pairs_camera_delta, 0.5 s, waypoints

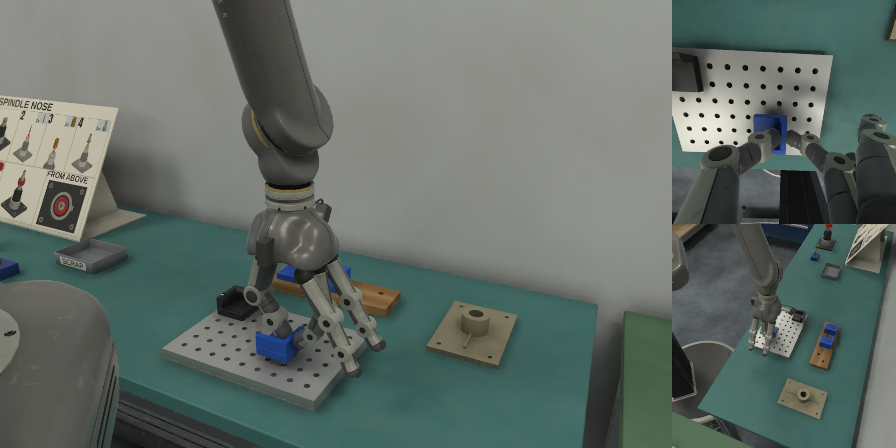R -56 142 719, 0 94 35, 89 16 -43, 3, tips 0 -16 175, 30 106 172, 0 10 177, -30 100 175. Base. Camera 453, 1 -94 -35

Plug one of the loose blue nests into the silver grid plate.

position x=+0 y=+12 z=+4 rotation rx=+0.0 ry=+0.0 rz=+0.1 grip=-3 thumb thumb_x=+0 thumb_y=+26 thumb_z=-13 index index_x=+0 index_y=+3 index_z=-2 middle middle_x=+0 middle_y=-39 middle_z=-25 ring ring_x=+0 ring_y=+0 ring_z=+0 | base forward=+1 left=+0 turn_left=+0.0
